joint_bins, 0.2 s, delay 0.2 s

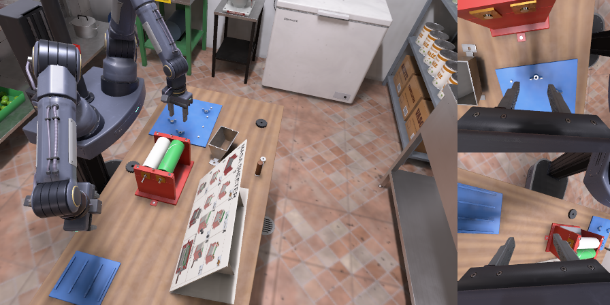R joints 10 35 -56 76 23 91 -83, 354 -492 205, -15 40 -91, -31 85 42, 72. L joints -53 41 -31 113 2 40 105, 379 38 126, 0 0 -100, -98 17 0, 52. Torso joints 545. Base. Camera 766 -819 933, -13 67 -73, 96 27 8

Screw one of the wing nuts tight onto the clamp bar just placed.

128 128 128 128 128 128 128 168 139 142 132 132 136 110 130 121 128 128 128 128
